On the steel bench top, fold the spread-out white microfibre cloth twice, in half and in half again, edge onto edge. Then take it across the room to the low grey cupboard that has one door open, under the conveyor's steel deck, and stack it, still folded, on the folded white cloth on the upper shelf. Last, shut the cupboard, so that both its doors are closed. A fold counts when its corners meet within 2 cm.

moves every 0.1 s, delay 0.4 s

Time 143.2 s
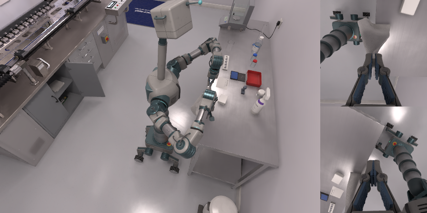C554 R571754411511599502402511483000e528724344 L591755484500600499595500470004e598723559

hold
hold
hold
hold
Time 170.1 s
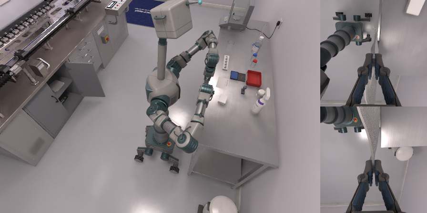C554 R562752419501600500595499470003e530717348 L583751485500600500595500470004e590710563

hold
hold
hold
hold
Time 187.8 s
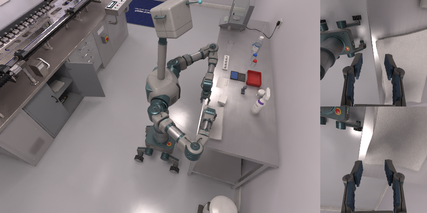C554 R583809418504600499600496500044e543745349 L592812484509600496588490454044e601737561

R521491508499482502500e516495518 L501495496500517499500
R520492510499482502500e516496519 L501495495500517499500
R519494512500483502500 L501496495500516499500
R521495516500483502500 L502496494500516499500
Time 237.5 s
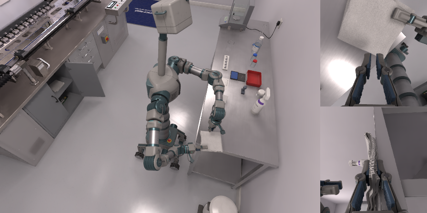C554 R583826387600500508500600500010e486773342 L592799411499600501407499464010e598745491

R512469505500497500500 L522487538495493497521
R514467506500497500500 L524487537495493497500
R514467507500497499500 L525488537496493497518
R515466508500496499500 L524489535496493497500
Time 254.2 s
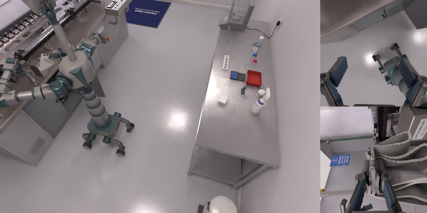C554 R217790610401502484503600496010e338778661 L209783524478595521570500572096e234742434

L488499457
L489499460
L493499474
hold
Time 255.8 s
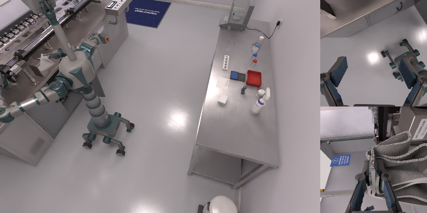C554 R217790609401501484502600496010e338778660 L198783488478595521570500572096e249746409

hold
R501497498500498500500
R503495494500495500500
R505495491501491501500
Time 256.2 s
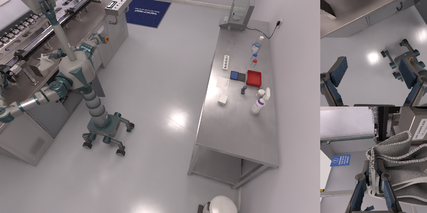C554 R217790609401501484502600496010e338778660 L198783488478595521570500572096e249746409

R508500491501489501500
R509507495501490501500e508503499
R509512499501492501500e508508497
R509514502501495501500
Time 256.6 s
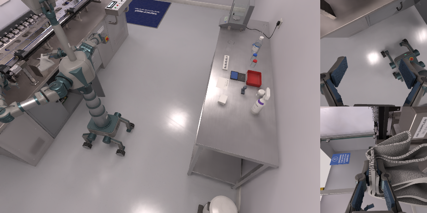C554 R218789608402501481502600496010e338777661 L198783488478595521570500572096e249746409

R508514504501497501500
R506512504
R505510504500499501500e510523489
R504506503e509521489
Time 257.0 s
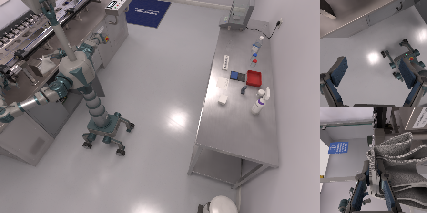C554 R221792606406501467501600499010e342778660 L198783488478595521570500572096e249746409

R503504503e506516491
Re502509495
hold
R501498499501500500500
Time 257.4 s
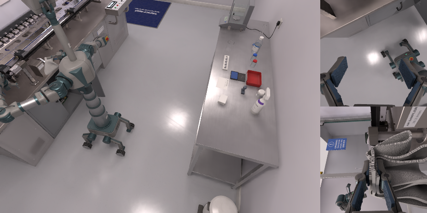C554 R223798608407500463500600499010e348786657 L198783488478595521570500572096e249746409

hold
hold
R501498498
R501499496
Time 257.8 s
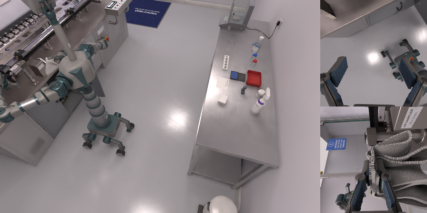C554 R224799609407500463500600499010e350790654 L198783488478595521570500572096e249746409

R502499493500498499500
R502499492e499508496
R502499493501498500500e502516491
R503502493501498499500e503520488
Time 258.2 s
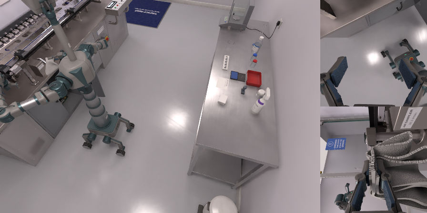C554 R224799609407500463500600500010e350790655 L198783488478595521570500572096e249746409

R503507490501497497500e500514491
R503511488502498496500e497510494
R502512490502500496500e498511493
R500513495502502496500e500516489
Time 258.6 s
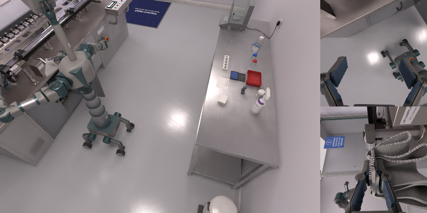C554 R224800606408501461501600500010e350793653 L198783488478595521570500572096e249746409

R499513501503505496500e501518487
R498513507503508495500e503520484
R497511512502511495500e503521482
R497509516501513496500e503520482
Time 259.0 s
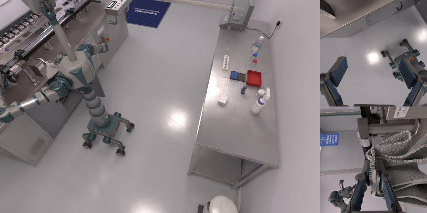C554 R225805602409507459506600503010e351799649 L198783488478595521570500572096e249746409

R498508519501514496500e502518483
R499505521501514496500e501515485
R499502521501514496500e499512488
R500501519501513497500e498509491
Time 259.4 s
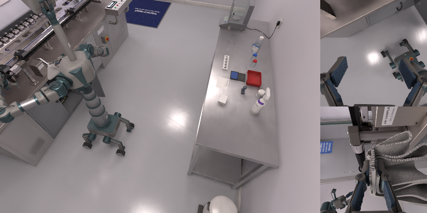C554 R223811605406514469513599505010e352807643 L198783488478595521570500572096e249746409

R501499516501512498500e498506494
R502499511500509498500e498504496
R501499506
R501499502
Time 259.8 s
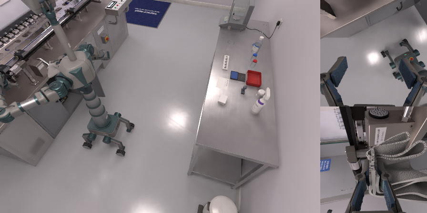C554 R222814614403519489519598502010e353813637 L198783488478595521570500572096e249746409

hold
hold
R501498499500501499500
hold
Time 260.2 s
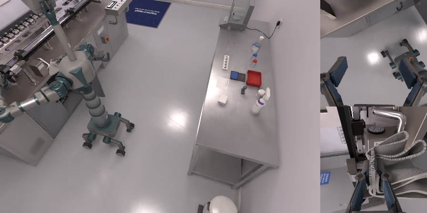C554 R222814619402522501522598500010e353814635 L198783488478595521570500572096e249746409

hold
hold
hold
hold
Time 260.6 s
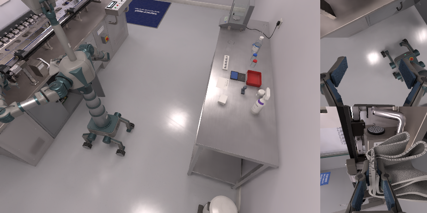C554 R222814619402522502522598500010e353815635 L198783488478595521570500572096e249746409

hold
hold
hold
hold
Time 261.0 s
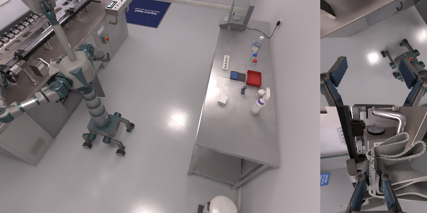C554 R222814619403522502522598500010e353815635 L198783488478595521570500572096e249746409

hold
hold
hold
hold
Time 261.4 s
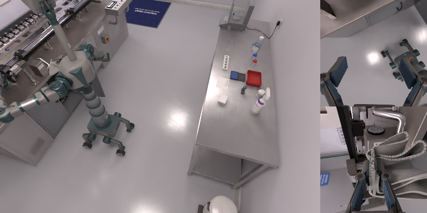C554 R222814619403522502522598500010e353815635 L198783488478595521570500572096e249746409

hold
hold
hold
hold
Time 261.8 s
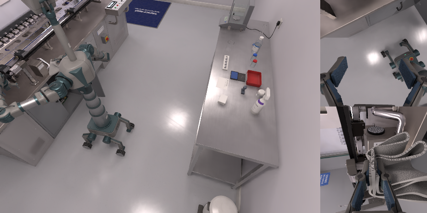C554 R222814619403522502522598500010e353815635 L198783488478595521570500572096e249746409

hold
hold
hold
hold
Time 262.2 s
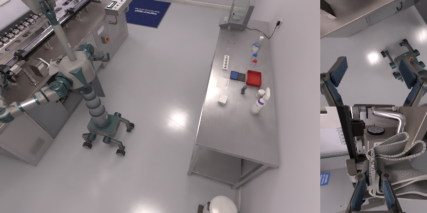C554 R222814619403522502522598500010e353815635 L198783488478595521570500572096e249746409

hold
hold
hold
hold
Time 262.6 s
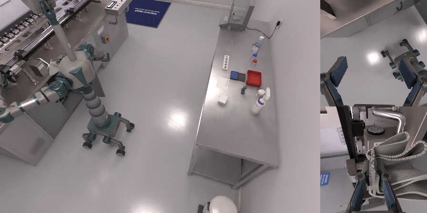C554 R222814619403522502522598500010e353815635 L198783488478595521570500572096e249746409

hold
hold
hold
hold
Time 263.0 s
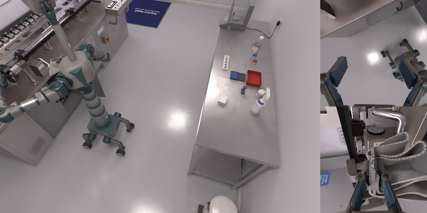C554 R222814619403522502522598500010e353815635 L198783488478595521570500572096e249746409

hold
hold
hold
hold
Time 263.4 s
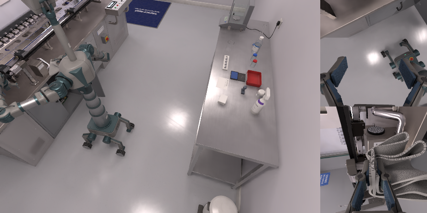C554 R222814619403522502522598500010e353815635 L198783488478595521570500572096e249746409

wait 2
Re500511487
Re500520475
R501499499500500500500e499522470
Re497522468
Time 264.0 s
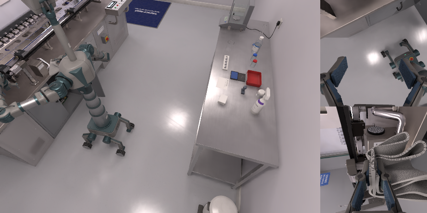C554 R222814619403522502522598500010e353815635 L198783488478595521570500572096e249746409

Re494522466
Re492521464
R501498499e490519461
Re490514468
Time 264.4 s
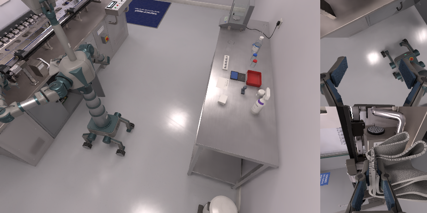C554 R222814619402522502522598500010e353821626 L198783488478595521570500572096e249746409

hold
R501499500e497502496 L501499500
Re498501499
hold
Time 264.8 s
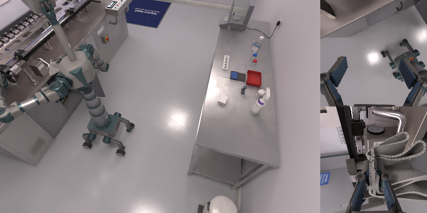C554 R222814619402522502522598500010e351830610 L198783488478595521570500572096e249746409

hold
R501499500
R501502500e498503498 L501501500e498506501
R501506500e497508496 L501505500e498513502
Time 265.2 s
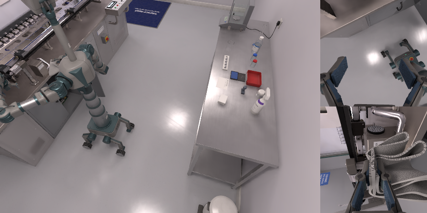C554 R222814619402522502522598500010e350832606 L198783488478595521570500572096e249746409

R501509500499499499500e497513496 L501510501e497517502
R501512500e496516497 L501513501e497520502
R501516501e497519496 L501516500e497524502
R501520501e498521496 L501520500e497526501
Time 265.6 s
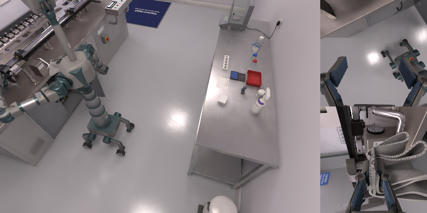C554 R222815619402522502522598500010e350832606 L198783488478595521570500572096e249747409

R501523500e499522496 L501522500e497527501
R501524500e499522496 L501524500500500500500e497528501
R501521500e498521497 L501522500e497526501
R501518500e498520498 L501517500e497524501
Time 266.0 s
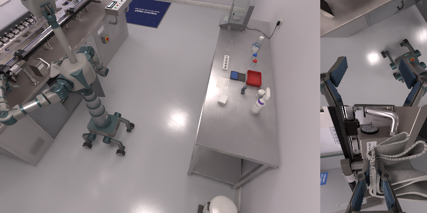C554 R222821619403523501523597500010e349839604 L198790488478595521570500572096e248756410

R501518500e498520498 L502517500e496523501
R501518500e498520498 L501519501500500499500e496524501
R501518501e498520499 L501518501e496523502
R501519501e498520499 L501519500e496524501
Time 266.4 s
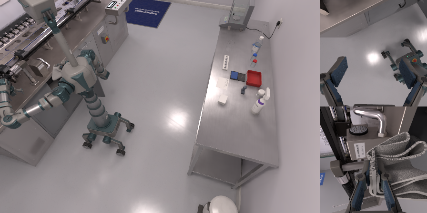C554 R222832619403522501522597500010e349848603 L198801488479595521570500572096e247768410

R501519500e498521499 L501518500e497524500
R501519500e498521498 L501519500e496524501
R501519500e498521498 L501519500e496524501
R501518500e498521499 L501519500e496524501
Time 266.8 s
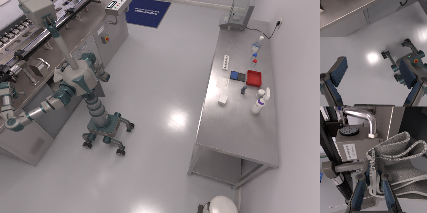C554 R222841619403522501522597500010e349857602 L198809488479596521570499572096e246778410

R501519500500500499500e498521499 L501519500e496525501
R501519500e498520499 L501519500e496525501
R501519500e498520499 L501518500e495523501
R501518501e498520499 L501518500e495523501
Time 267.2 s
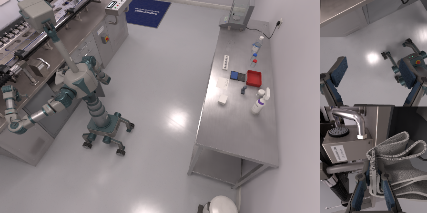C554 R222850619403522501522597500010e349866601 L198819488479596521570499572096e245788409

R501517501e498520499 L501518501e495524501
R501517500e498519500 L501517501e495523501
R501518500e498520500 L501517500e495523501
R501519501e498521499 L501519500e495525501
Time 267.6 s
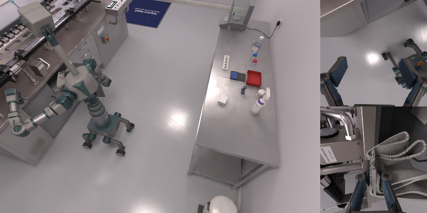C554 R222859619403523501523597500010e349875601 L198828488479596521570499572096e243799409

R501520500e498521499 L501520500e494526501
R501519500e498521499 L501519500e494525501
R501519500e498521499 L501519500e494526501
R501518500e498520500 L501518500e494526502
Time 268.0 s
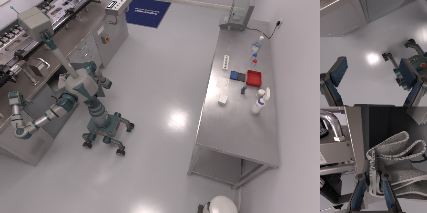C554 R222867619403523501523597500010e349884600 L198835488479596521570499572096e242809409

R501519500e498520499 L501519500e494525501
R501519500e498520499 L501519500e494525501
R501518501e498520500 L501518500e493526502
R501518501e498520500 L501517500e493526502
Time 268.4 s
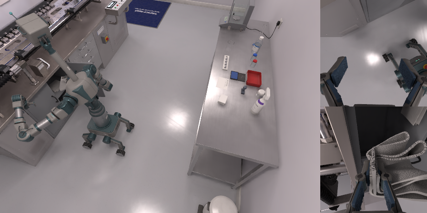C554 R222876619403523501523597500010e349893600 L198845488479596521570499572096e240820409

R501517500e498520500 L501517501e493525501
R501517500e498520499 L501518500e493525501
R500516500e497520499 L501516500e493526502
R500512500e496519500 L502512500e492524503
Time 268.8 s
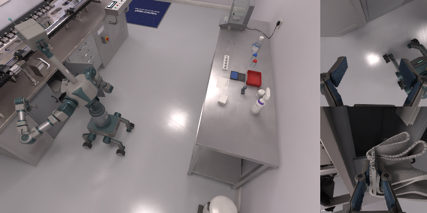C554 R223886619403523501523597500010e349901600 L198855488479596521570499572096e238831409

R501509501500501501500e496517500 L502509501e492521503
R501505501e497512500 L501505501500500501500e494515503
Re496506499 L501501500e497509502
R501498500 Le499504501
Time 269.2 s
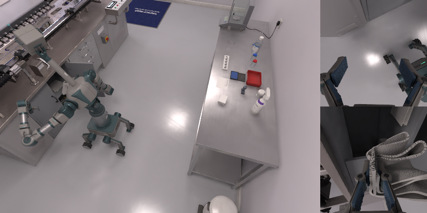C554 R222894619403523501523597500010e348910599 L198863488479596521570499572096e235842409

hold
hold
hold
hold
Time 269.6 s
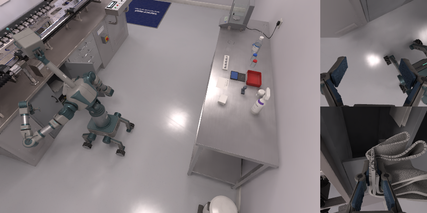C554 R222897619402522502522598500010e348915599 L198866488478595521570500572096e233849409

hold
R501500500
hold
hold
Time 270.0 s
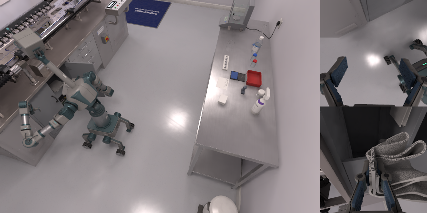C554 R222896619402522502522598500010e348915599 L198866488478595521570500572096e233849409

hold
hold
hold
hold
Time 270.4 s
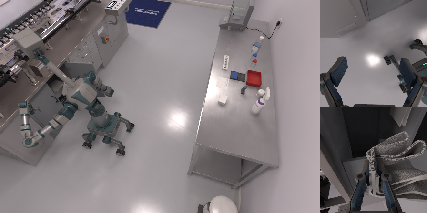C554 R222897619402522502522598500010e348915599 L198866488478595521570500572096e233849409

hold
hold
hold
hold
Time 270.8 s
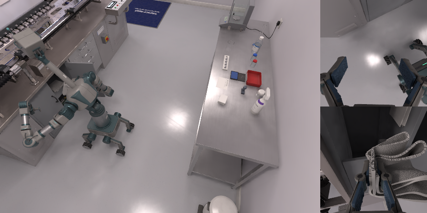C554 R222897619403522502522598500010e348915599 L198866488478595521570500572096e233849410

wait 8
L505504519503501502489
L509511538505501504479
L511514545505501505500
L511513545505502505479
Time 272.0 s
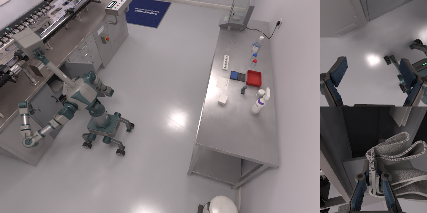C554 R222897619403522502522598500010e348915599 L198866488479595521570500572096e233849410

L511513545506502505500
L511513545506502505486
L511513544506502505500
L511513544506502506486
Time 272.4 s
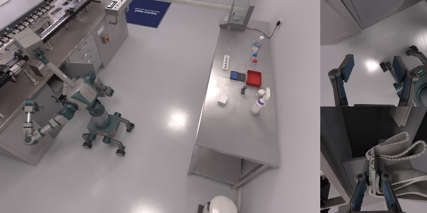C554 R222897619403522502522597500010e348915599 L202871503474593527571500571073e228853416

L511513544506502506500
L512514544506501505486
L511514544506501505500
L511513544505502505487
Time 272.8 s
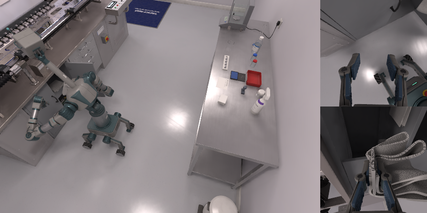C554 R222897619403522502522597500010e348915599 L206878523468588536573499568051e221861430

L511513543505502505500
L511513543506502505487e503520534
L510513543506502505500
R501499500500499500500 L511514543506502505486
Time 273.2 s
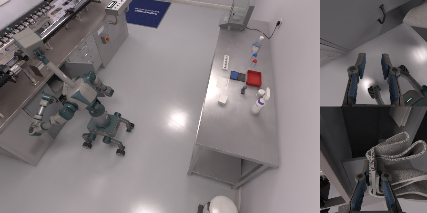C554 R222897619403522502522597500010e348915599 L210884540463583542574499567032e217869446

L511513543506502506500
L510512540506501505500
L506507524504501503500
L502501507
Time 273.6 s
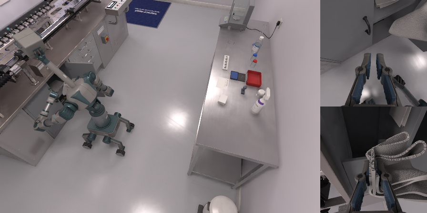C554 R222897619402522502522598500010e348915599 L215891562458575550577499564008e217876462

R500497498
hold
hold
hold
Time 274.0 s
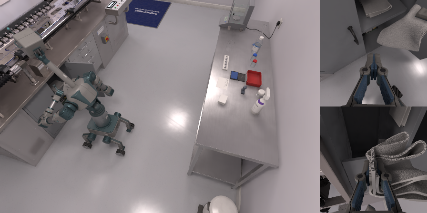C554 R222897619402522501522598500010e348915600 L218896576455570556578500563000e220881474

L500499499
L500499498
hold
hold
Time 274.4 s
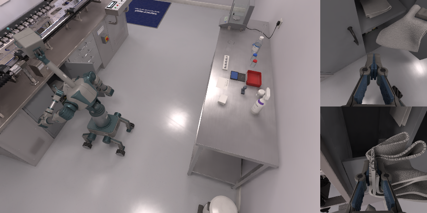C554 R222897619402522501522598500010e348915600 L218896576455570556578500563000e220881474

hold
hold
hold
R483500509500502501500
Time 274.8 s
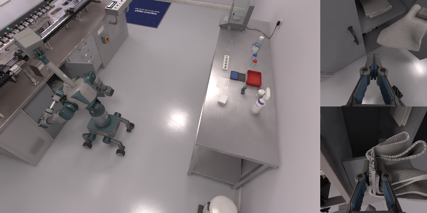C554 R222897619402522501522598500010e348915600 L218896576455569556578500563000e220881473

R465503518500503502500
R458503522500503502500
R459502522500503502500
R459502521500503502500
R459502521500504502500
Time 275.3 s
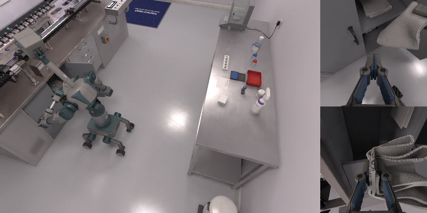C554 R217897622402521503521598499010e345916600 L218896576455569556578500563000e220881473

R459502520500504502500
R458502519500503502500
R459502517501503501500
R460501514
